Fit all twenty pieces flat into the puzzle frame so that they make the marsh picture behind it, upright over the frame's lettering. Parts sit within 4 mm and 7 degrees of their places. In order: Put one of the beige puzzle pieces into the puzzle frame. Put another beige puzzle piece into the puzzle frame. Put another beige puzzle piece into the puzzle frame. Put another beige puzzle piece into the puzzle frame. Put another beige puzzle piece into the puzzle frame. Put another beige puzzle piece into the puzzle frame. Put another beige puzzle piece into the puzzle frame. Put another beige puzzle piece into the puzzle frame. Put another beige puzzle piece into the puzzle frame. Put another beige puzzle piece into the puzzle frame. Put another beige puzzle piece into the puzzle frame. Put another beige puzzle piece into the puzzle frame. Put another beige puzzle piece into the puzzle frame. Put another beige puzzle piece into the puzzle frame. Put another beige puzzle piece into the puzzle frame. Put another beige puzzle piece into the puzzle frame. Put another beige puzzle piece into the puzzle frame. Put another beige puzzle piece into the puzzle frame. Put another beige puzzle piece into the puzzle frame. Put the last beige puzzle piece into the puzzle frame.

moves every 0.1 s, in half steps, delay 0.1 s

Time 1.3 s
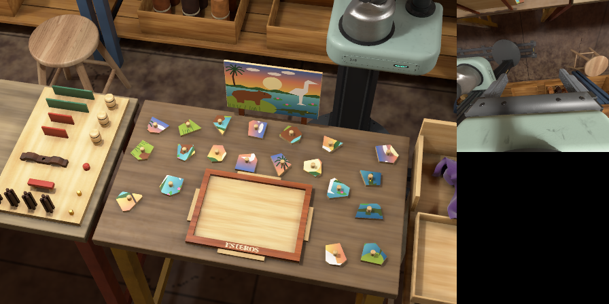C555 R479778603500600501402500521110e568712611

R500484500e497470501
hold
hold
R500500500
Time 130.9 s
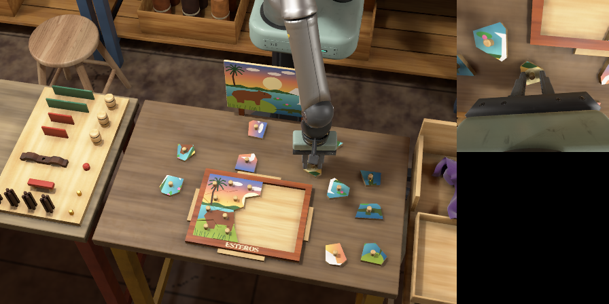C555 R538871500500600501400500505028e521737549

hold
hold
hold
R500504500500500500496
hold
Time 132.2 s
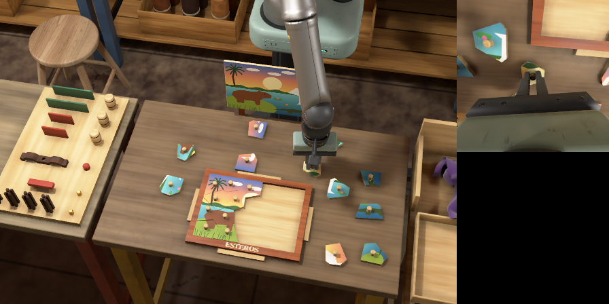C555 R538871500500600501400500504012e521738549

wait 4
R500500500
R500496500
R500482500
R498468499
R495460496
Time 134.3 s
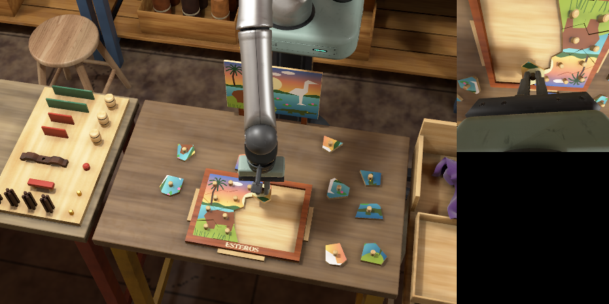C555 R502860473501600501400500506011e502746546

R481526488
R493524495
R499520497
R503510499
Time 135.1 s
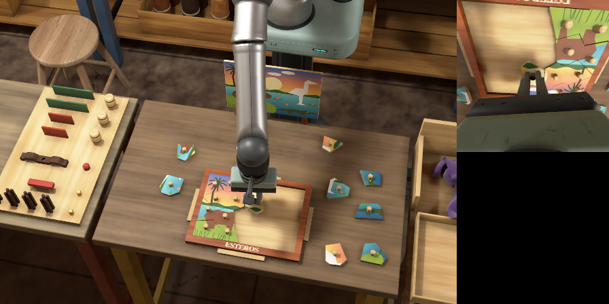C555 R498866470500600501400500506011e499753542

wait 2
R500502500
R500506500
R500508500499500502500
R502510501
R502510501
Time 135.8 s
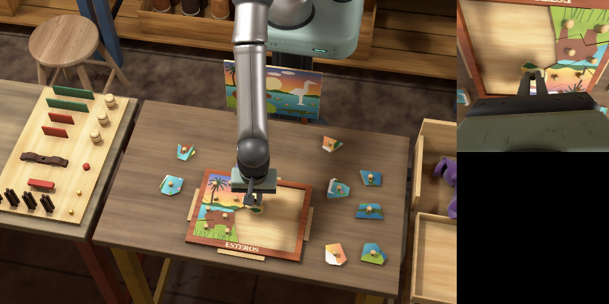C555 R498867470500600501400500506011e500753542

R499508502
R497504501
R497502503
R497502503
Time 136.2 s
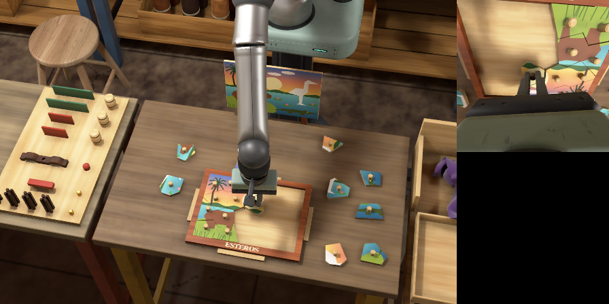C555 R498869470500600501400499506011e500754542

hold
hold
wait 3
R500500500500500500517
hold
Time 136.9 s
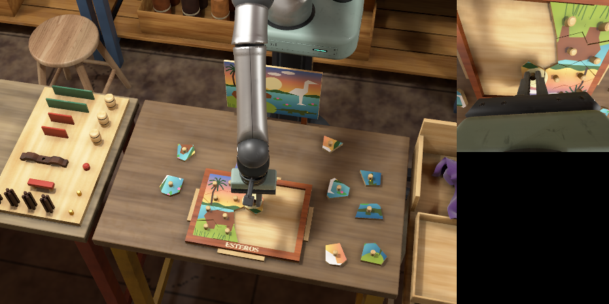C555 R498869471499600501400499506012e500754542

hold
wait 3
R500498500
R500494500
R500482500
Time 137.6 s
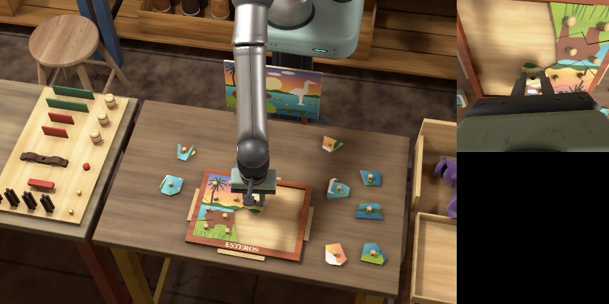C555 R498869471499600501400499506028e500754542

R499472502
R492466508500504500500e490478518
R484466517500506500500
R464478535500510500500
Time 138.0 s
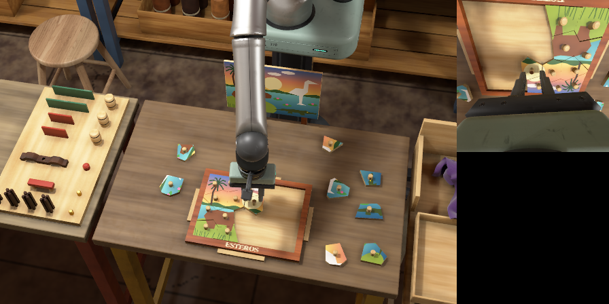C555 R497862472499600500400499508028e499750544

R449492550501516498500
R440500561501520498500
R435502566500520500500
R439504563500520500500
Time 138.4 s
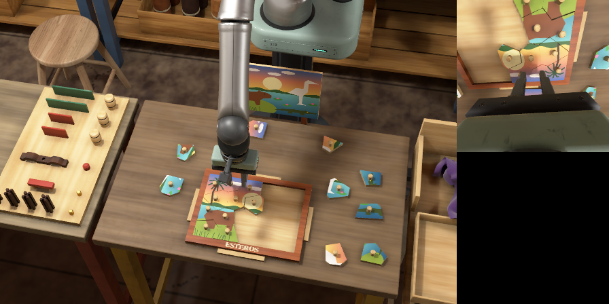C555 R485861483500600500402500520028e494744551

R439504559500520500500
R436504560500520500500
R434504565500520500500
R432502565500520500500
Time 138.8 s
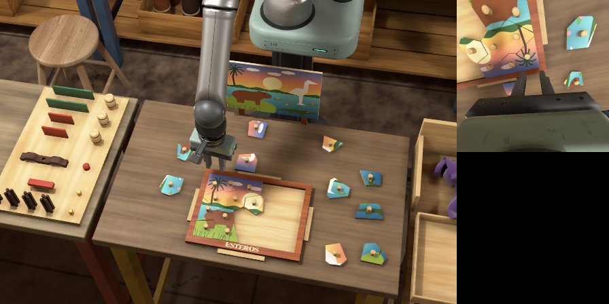C555 R471862496500600500406500535028e488739558

R433502563503520499500
R433504561503520499500
R439508557500518500500
R453512545500512500500
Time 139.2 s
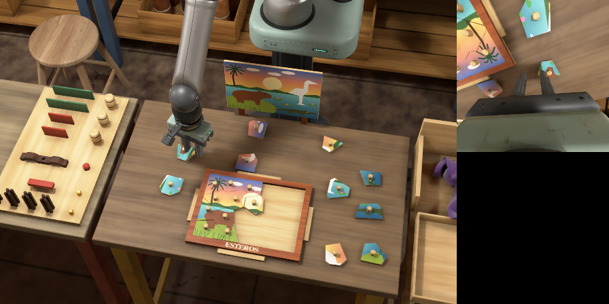C555 R458862508501600501412500547028e482737565

R471516529500508500500
R486516514
R496512505
hold
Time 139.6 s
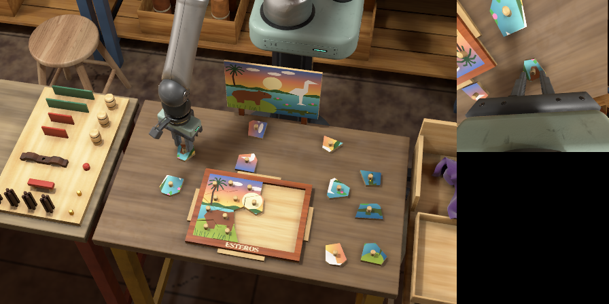C555 R451865515501600500415500553028e478737567

R501502498
hold
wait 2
R500504500
R498506499
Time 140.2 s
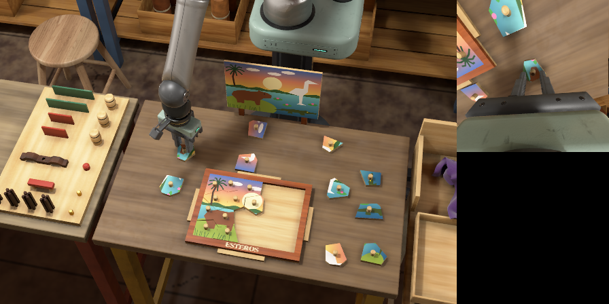C555 R451866515501600501415500553028e478738567

R497512497
R499516497
R499518497
R498514499
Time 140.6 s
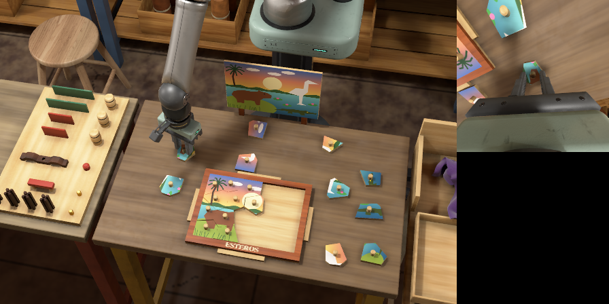C555 R450868515501600501415500553028e477740566

R500510500
hold
hold
hold
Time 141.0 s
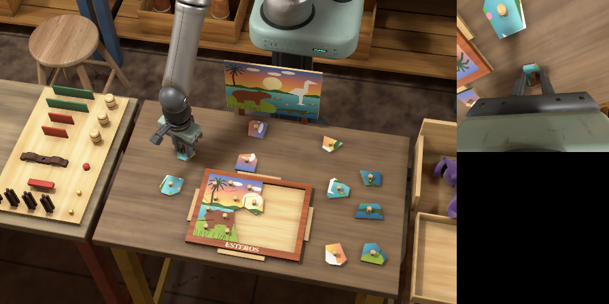C555 R450871514501600501415500553028e476741565

hold
R500500500500502500496
hold
R500500500500500500496
hold
R500502500500500500496
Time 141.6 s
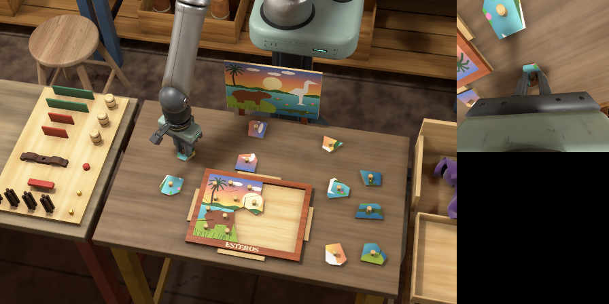C555 R450871514501600501416500554020e476741565

hold
R500500500500500500496
hold
R502500501500500500497
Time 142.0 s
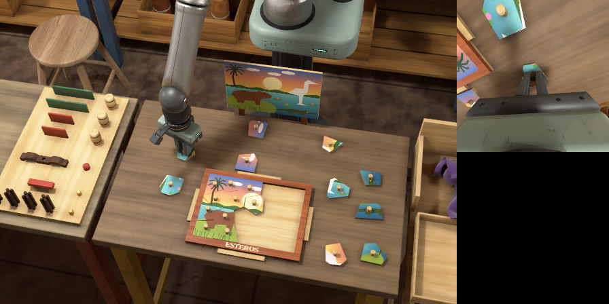C555 R450871514501600501416500554012e476741565

hold
R500500500500500500497
hold
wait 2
R498496499
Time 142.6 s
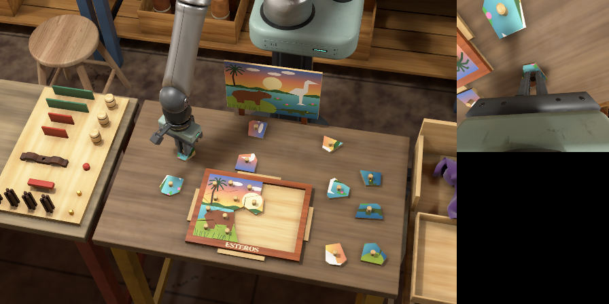C555 R450871515501600501416500554011e476741565

R498482499
R497468501
R500460500500498500500
R502456496500496500500
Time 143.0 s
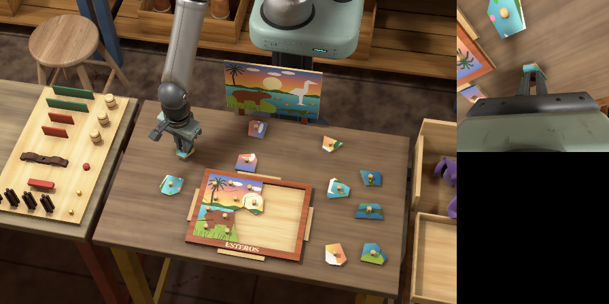C555 R450866515500600501416500554011e477739566

R508464486500488500500
R515476474500478500500
R525488467500472500500
R528494464500468500500
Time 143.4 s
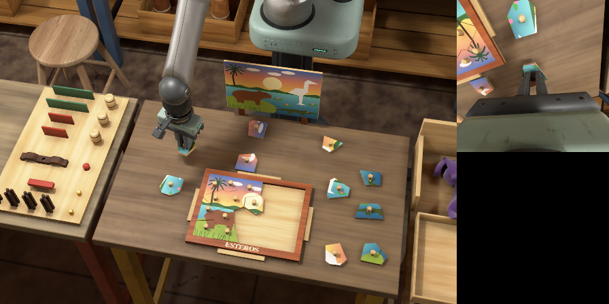C555 R453859511500600500410500543011e480735568

R531500461500464500500
R532504459500464500500
R530502458500464500500e498516484
R530500460500464500500e497516486
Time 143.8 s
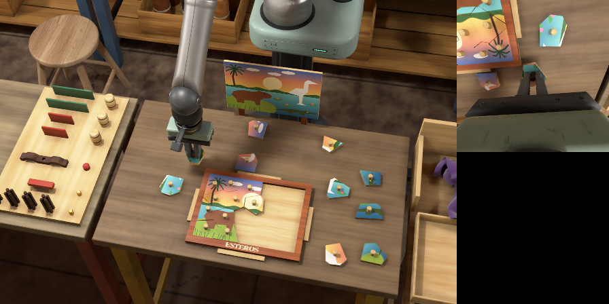C555 R459859504500600501402500521011e481737565

R530500460500466500500e500516485
R530498460500464500500
R528498460500464500500
R528502460500466500500
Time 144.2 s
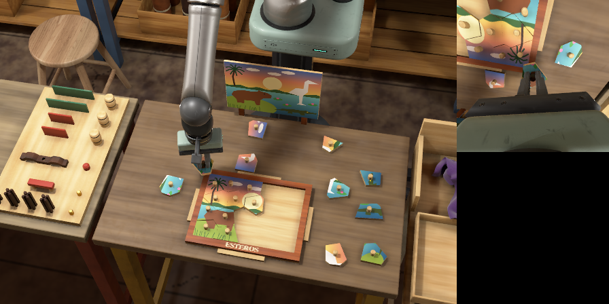C555 R465859495500600501400500493011e481741561

R530504458500464500500
R531504457498464499500
R530500458497464501500
R530500460499466502500
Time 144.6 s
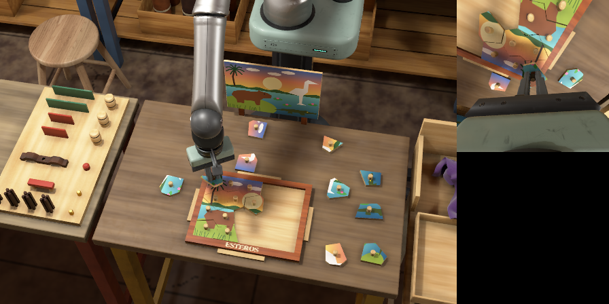C555 R472859485500600500407500463011e481745557

R530500460500466500500
R528500460500464500500
R527500461500464500500
R532498459500464500500
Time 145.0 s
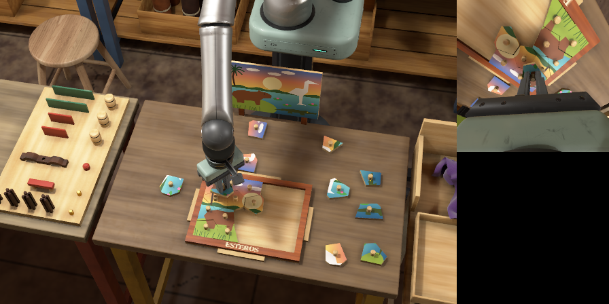C555 R478859477499600500420500440011e483750552

R530498460500464500500
R530498460500464500500
R530498460498466499500
R529500462498466499500
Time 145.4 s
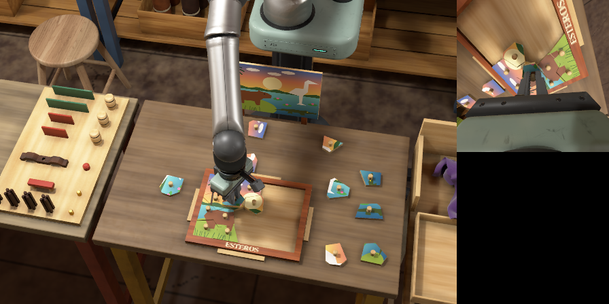C555 R485859468499600501440500420011e485756547

R525504467500470500500
R522510474500476500500
R513520484499484502500
R507526494
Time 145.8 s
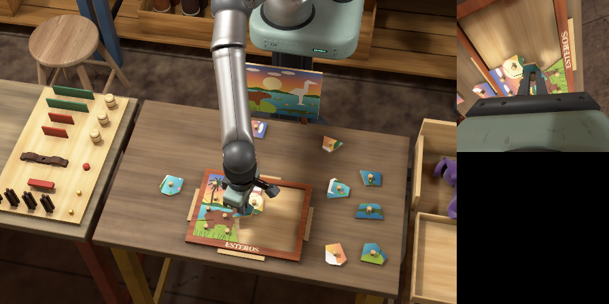C555 R490860461500600500458500409011e487762543

R505526498500498500500
R501520498
R498510499
R500504500
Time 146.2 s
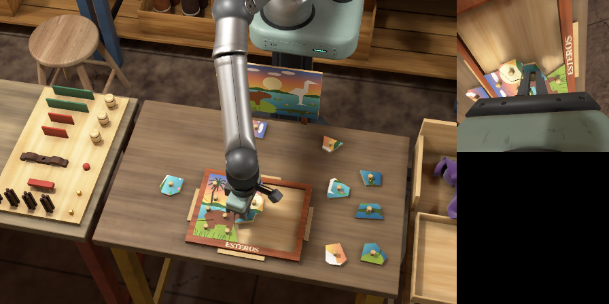C555 R490865461499600500460500408011e488765541

hold
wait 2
R500502500
R500504500
R500506500
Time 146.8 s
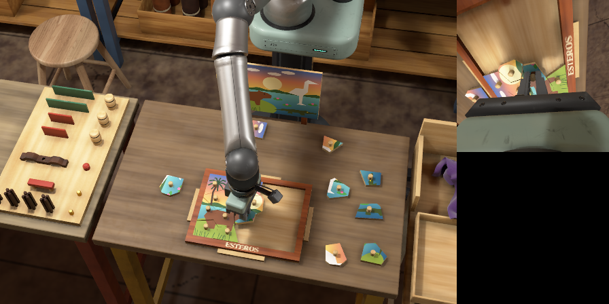C555 R491866461499600500460500409011e488765541

R501508498
R501510498
R500510500
R497508501
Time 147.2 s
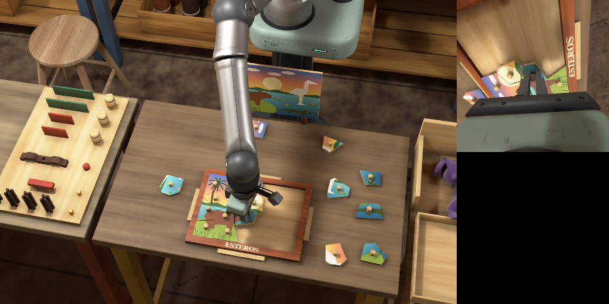C555 R491868461499600500460500409011e488766540

R497506503
R497504503
R497500503
hold
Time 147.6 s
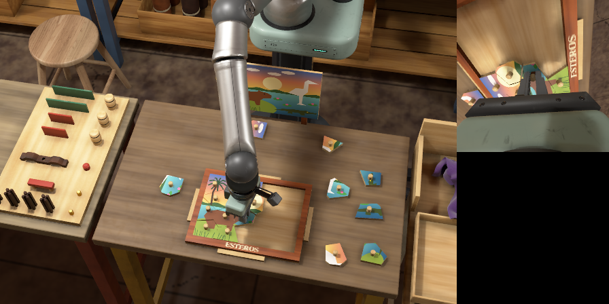C555 R490869461499600500460500409011e488767540

hold
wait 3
R500500500500500500517
hold
hold
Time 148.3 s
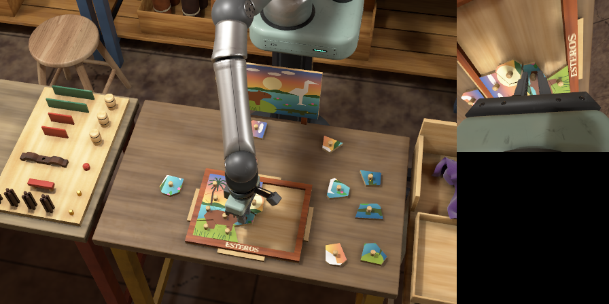C555 R490869461499600500460500409028e488767540

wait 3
R500498500
R500492500
R502480501
R506470500
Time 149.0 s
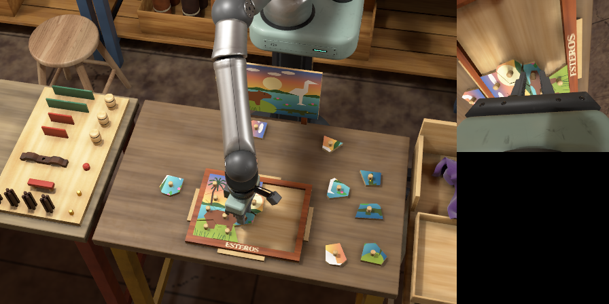C555 R490868461499600500460500409028e488766540

R517466496501506498500
R532468490499510497500
R558480481497518497500
R578492474496526494500
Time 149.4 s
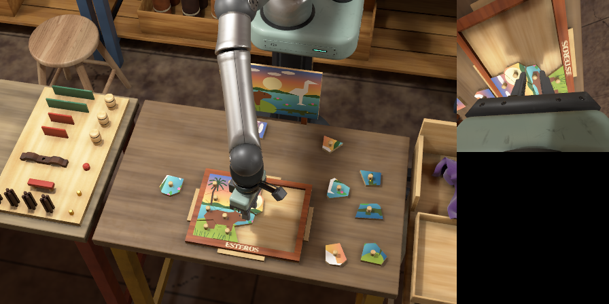C555 R494861460500600500456500410028e490762541

R587498467496528494500e536508480
R590498466496530494500
R594500466494532493500
R597502465494532493500
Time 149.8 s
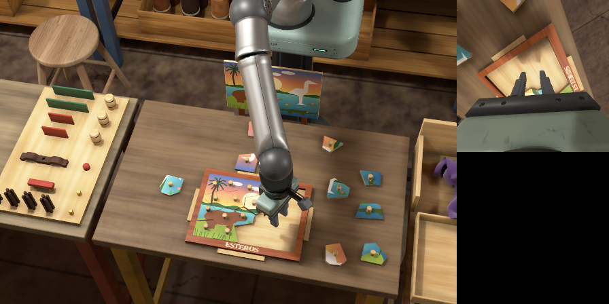C555 R515860453505600496436500423028e498763537

R594502466494530493500
R590504466493530495500
R588504465492532494500
R588504465492532494500
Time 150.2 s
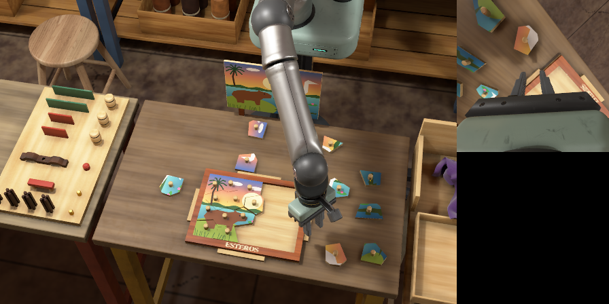C555 R534861447507599491421500438028e511766533

R590504466493530495500
R596504468493530497500
R596504468492530499500
R588502470493528497500
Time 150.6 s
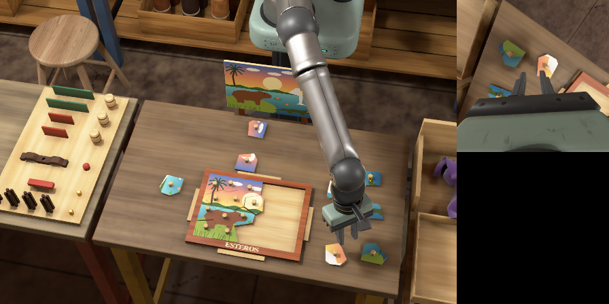C555 R557862439507598482408500462028e525771530

R566508476493522497500
R541514485494516500500
R519516491
R507518494
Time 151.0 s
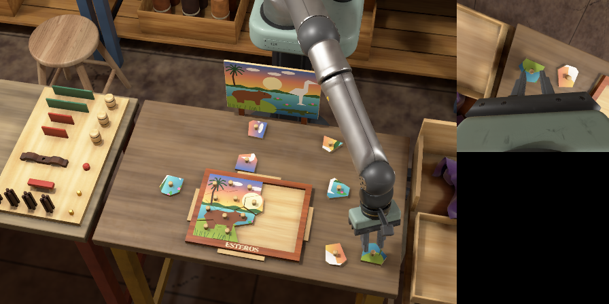C555 R570864434505597477403499476028e538778529

R500512496
R499504497
hold
hold
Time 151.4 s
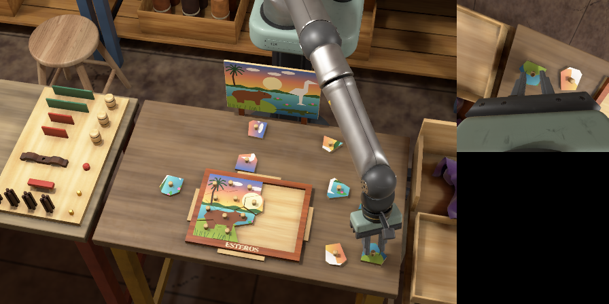C555 R570866433505597477403499476028e539781528

hold
R500504500
R499508497
R499512497
R499516497
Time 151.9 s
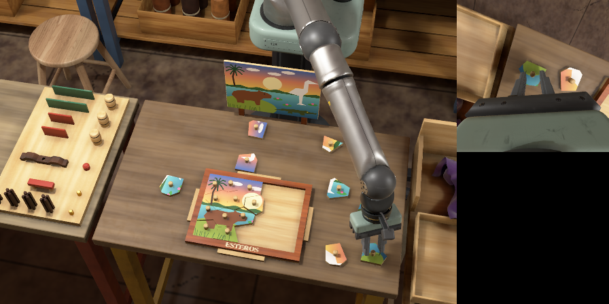C555 R570867433505597477403499476028e539782528

R499516497
R498514499
R498508499
hold
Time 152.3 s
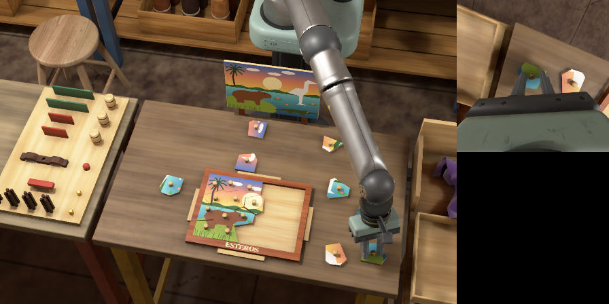C555 R570870433505597477403500476028e539784528

hold
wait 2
R500500500500500500496
hold
R500500500500500500496
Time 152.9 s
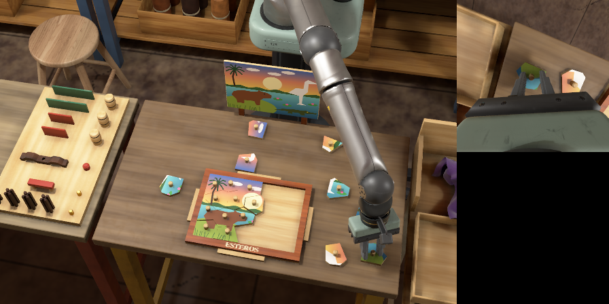C555 R569870433505597477403500476024e539785528

hold
R500500500500500500496
hold
R500500500500500500496
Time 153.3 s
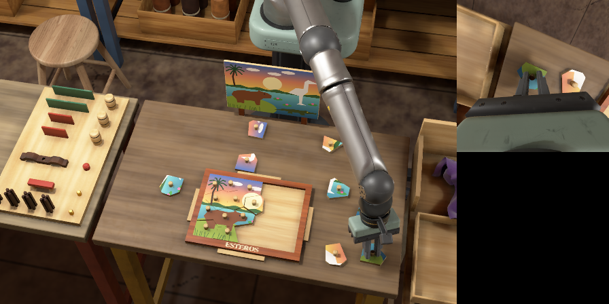C555 R570870433505597477403500476016e539785528

hold
R500500500500500500497
hold
hold
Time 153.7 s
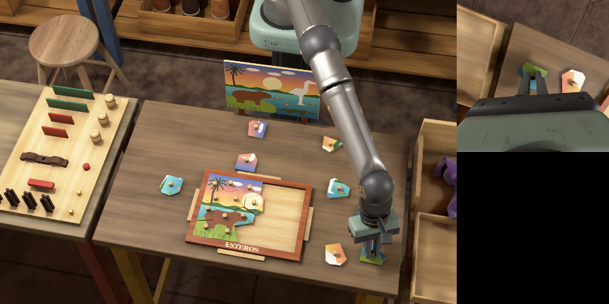C555 R569870433505597477403500476011e539785528

hold
R500498500
R500494500
R499482502
R496470505
R489460506500504500500
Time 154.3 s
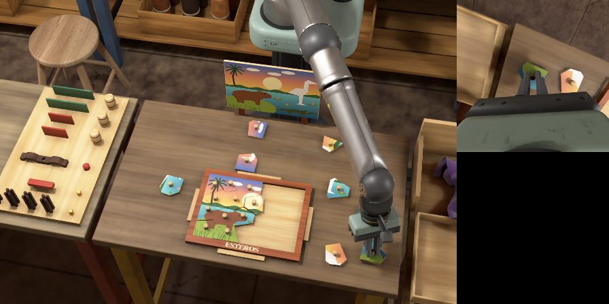C555 R569867433505597477403500476011e539783528

R482458506500506500500
R466466510501514498500
R446478514501522498500
R428488516502530501500e463460511
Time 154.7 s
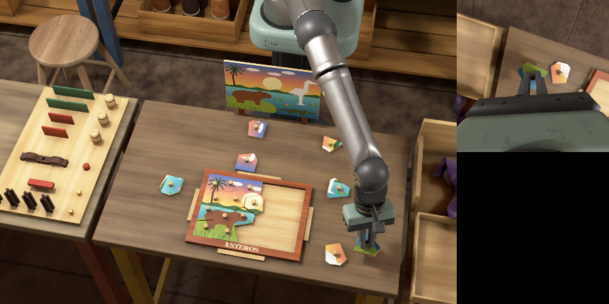C555 R564860435504597477401500484011e536774530

R417494517502534501500e463464511
R415498517500536500500e469466513
R416500519500538500500
R414500518502538501500
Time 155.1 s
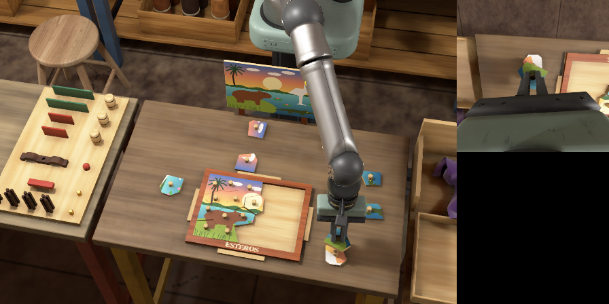C555 R546859438498597477401500510011e528765532

R411502517500536500500
R410502519500536500500
R414502520502538501500
R415502523502538501500
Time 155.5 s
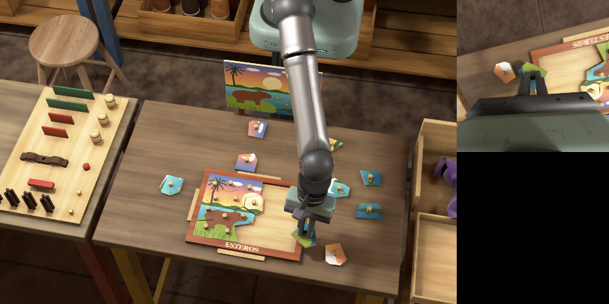C555 R526859442491597479407500538011e522760534

R412498524500536500500
R410498523500536500500
R412502518500536500500
R425506514500532500500
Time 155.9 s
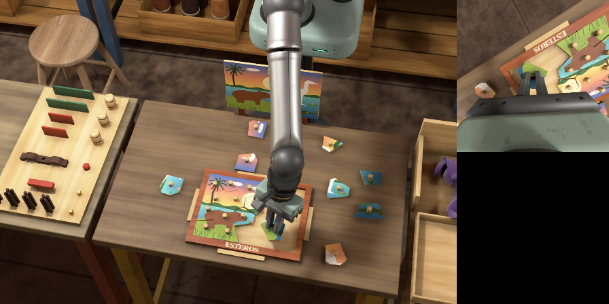C555 R507859446486597482422500562011e517758536

R439508511500526500500
R462518508500518500500
R481526505
R492526503500502500500
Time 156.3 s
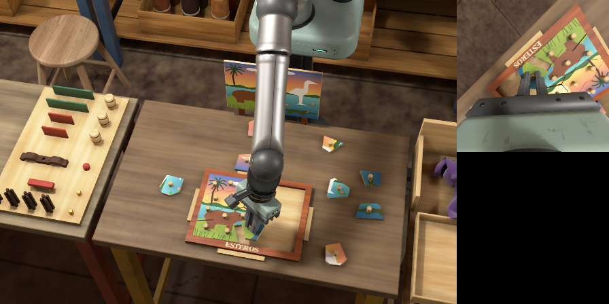C555 R496861448483597485433500574011e513759536

R497518501
R500510500
hold
R500502500
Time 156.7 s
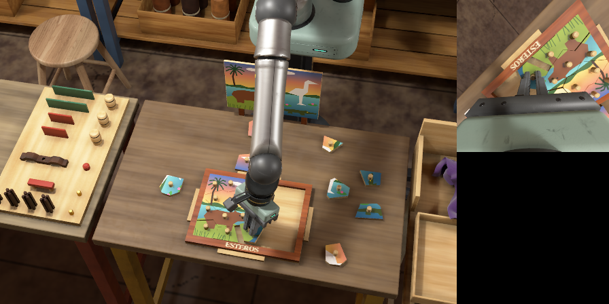C555 R495865448483597485434500575011e513761535

hold
R500500500
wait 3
R500502500
R502504501
